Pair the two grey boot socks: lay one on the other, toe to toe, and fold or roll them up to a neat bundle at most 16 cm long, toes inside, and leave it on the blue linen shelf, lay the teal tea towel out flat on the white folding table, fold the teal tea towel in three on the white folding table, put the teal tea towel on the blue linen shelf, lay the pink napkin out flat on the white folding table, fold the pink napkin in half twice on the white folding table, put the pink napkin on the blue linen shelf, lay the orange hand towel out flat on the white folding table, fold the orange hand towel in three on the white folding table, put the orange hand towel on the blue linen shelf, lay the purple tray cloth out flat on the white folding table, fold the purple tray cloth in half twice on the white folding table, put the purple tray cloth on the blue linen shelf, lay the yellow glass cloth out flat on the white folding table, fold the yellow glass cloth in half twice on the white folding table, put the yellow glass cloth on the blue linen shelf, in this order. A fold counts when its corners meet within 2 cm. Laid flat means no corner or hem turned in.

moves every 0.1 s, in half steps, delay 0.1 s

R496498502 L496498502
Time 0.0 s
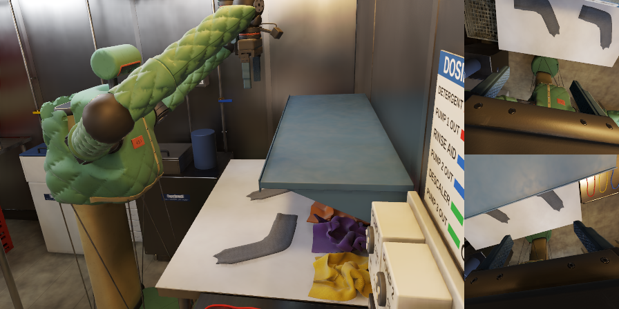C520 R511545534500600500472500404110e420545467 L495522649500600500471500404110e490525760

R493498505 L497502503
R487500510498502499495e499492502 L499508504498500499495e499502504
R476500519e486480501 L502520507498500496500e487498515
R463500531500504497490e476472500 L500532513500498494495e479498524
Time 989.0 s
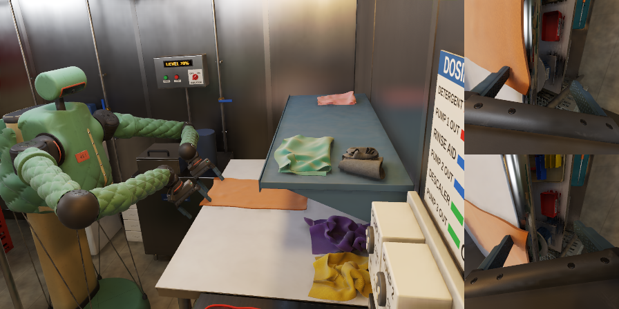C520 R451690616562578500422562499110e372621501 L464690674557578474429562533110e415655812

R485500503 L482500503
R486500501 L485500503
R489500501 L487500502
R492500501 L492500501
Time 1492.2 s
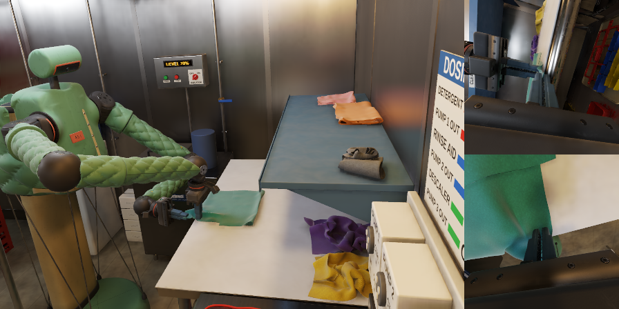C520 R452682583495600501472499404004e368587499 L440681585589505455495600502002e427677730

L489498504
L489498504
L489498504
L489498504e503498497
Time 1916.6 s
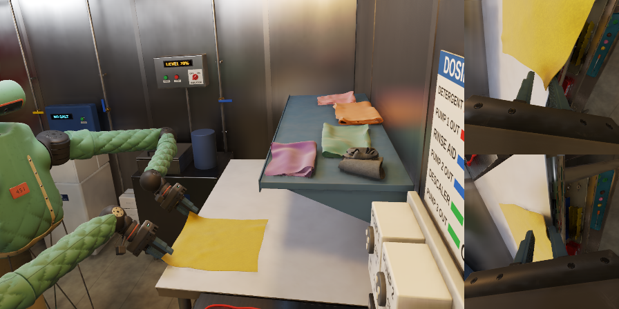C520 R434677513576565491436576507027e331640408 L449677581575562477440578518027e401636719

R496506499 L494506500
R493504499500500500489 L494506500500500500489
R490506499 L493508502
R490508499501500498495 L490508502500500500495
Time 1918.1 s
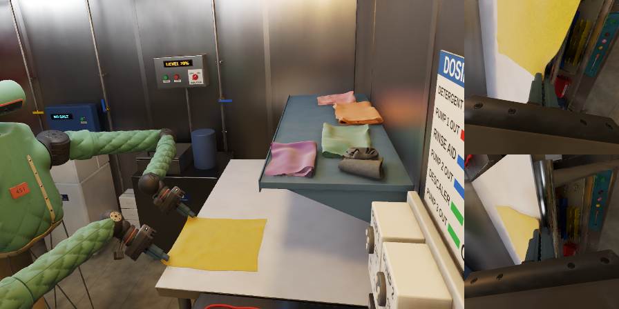C520 R432680513576565492436576507002e329642408 L446680582575562477440578518002e400638720

R494484500499500502500 L496488499503500503500
R494478500 L494478500503500505500
R493472502499500502500 L494470500502500507500
R490464502499500504500e512476502 L493464502502500507500
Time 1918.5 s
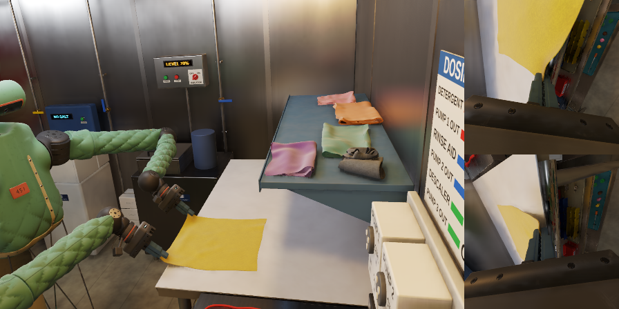C520 R431677513575565491435576507002e330641408 L446677582573564478438576519002e400637719

R490458502501500508500 L490458502503500508500
R489450501502500510500 L487450502504500511500
R484444500501500511500 L485444503504500511500e510468495
R483444501501500511500 L485442503504500511500
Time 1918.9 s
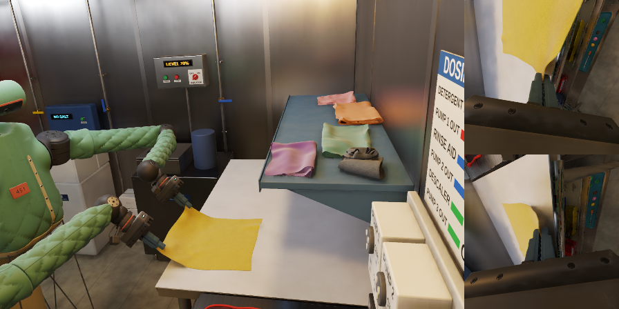C520 R429668514571569492431572507002e331635407 L444668583568570479433572520002e401632719

R485448503502500513500 L486446501504500511500
R487454502501500514500 L488450498504500511500
R492454503501500514500 L493452499504500511500
R495456503502502513500 L494458500505500512500
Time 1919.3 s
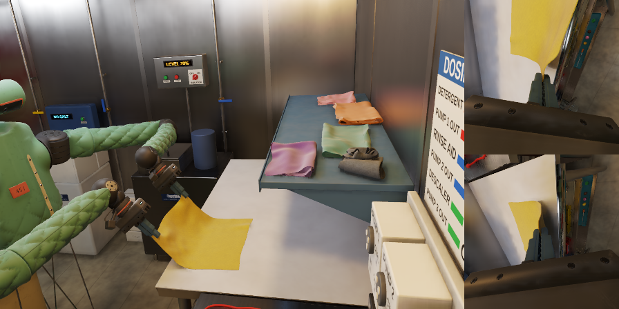C520 R427657514565576492424565508002e333627407 L442657583563576481428565522002e403625719

R493460502502502513500 L494460500505500512500
R493468499501500511500 L493468502502500513500
R497474497501500511500 L496472502504500511500
R504480495500500513500 L504480501504500511500
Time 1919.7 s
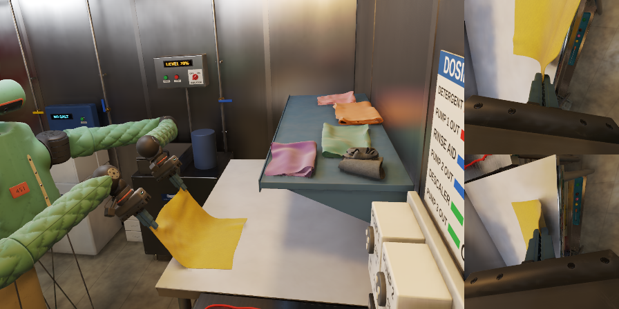C520 R426650515557582493419558509002e336622409 L441650583555582483422558524002e404621717

R511486493501500514500 L511484496504498511500e514488480
R514492493502500510500e509494505 L515488495502500510500
R514492493502500507500 L514490493502500507500
R507492495 L505494497502500504500
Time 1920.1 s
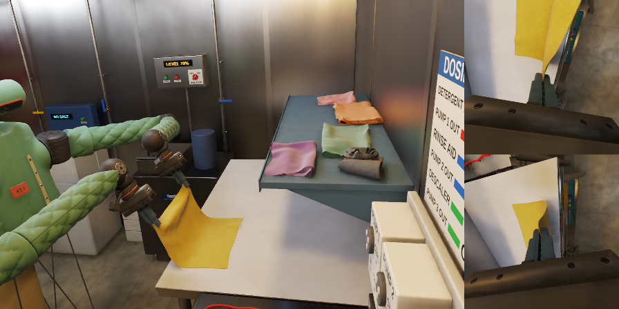C520 R429648514550586494414551510002e338619410 L444647583549586485418551525002e406618715

hold
hold
hold
hold
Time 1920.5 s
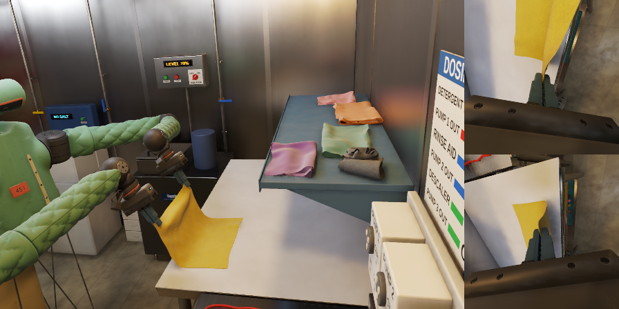C520 R429648513550587494414550510002e338618410 L445647583548587485417550525002e406617714

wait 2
R504498498502500501500 L503498497
R513498498502498504500 L508498497500498503500
R522500495505498507500 L514500496500496506500
R529500493505498510500 L519500493499496507500
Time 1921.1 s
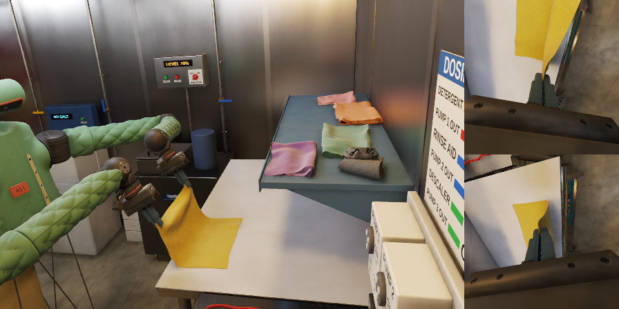C520 R431648513548587495413549510002e339618411 L446647582547587486417549525002e407617714

R535500493507498511500 L523502491498496509500
R538500496505498512500 L525502492499496510500
R536502494505498512500 L526504494499496510500
R534500494505498512500 L529504496501496511500
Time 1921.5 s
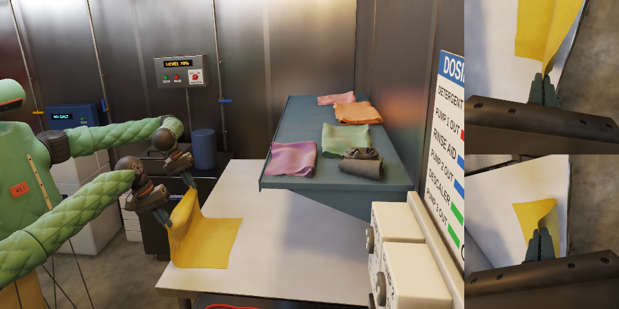C520 R439649512541591499409541510002e342619413 L451648581542590486413544522002e408618711

R531504495504498514500 L529506496501498514500
R532508493503500515500 L531508495503500515500
R532512493503500515500 L532512493503500515500
R534514494503500515500 L533514492503500515500
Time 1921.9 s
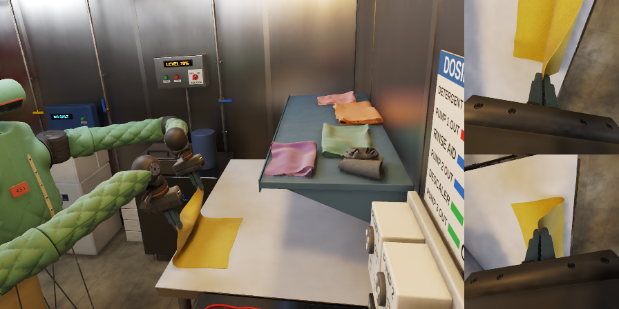C520 R447650511531595502405531510002e347619417 L458650580533594488408535521002e411619708

R533516492501500517500 L532514490503500518500
R532516490503500518500 L530514489503500518500
R532518490504500517500 L529518491504500517500
R532522490504500517500 L529520491504500517500
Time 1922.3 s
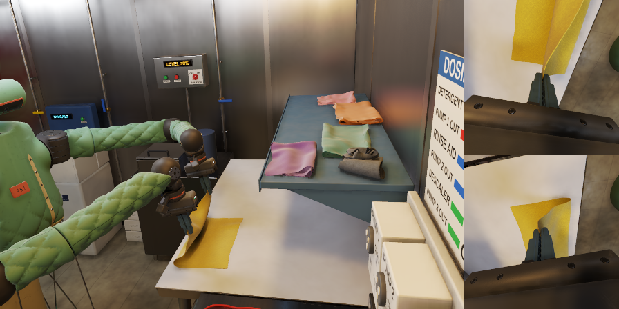C520 R455654510518598504402518511002e353620422 L466654578520598490405521521002e414620702

R531524492503500518500 L528520492504500517500
R529524491503500518500 L526522494503500518500e518508460
R528526492503500518500 L525524495503500518500
R526526494503500518500 L525526495503500518500
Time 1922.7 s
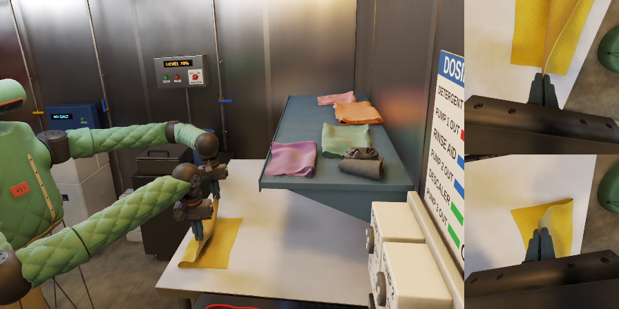C520 R462660508505600507401504511002e359622428 L473660577506600492403508522002e417622695

R521526494503500518500 L522528493504500517500
R519526493503500515500 L522528495504500517500
R515526495503502515500 L518526497503500515500
R514524499503500515500 L514524499503500515500
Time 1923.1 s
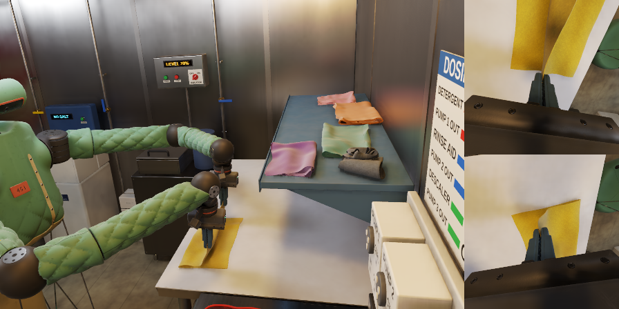C520 R468667507491599509401490511002e365624435 L479666576493600495403494522002e420624689

R511518499502500513500 L511518499502500513500
R507512498502500510500 L507512498502500510500
R501506498 L501504498
L497498497502500501500
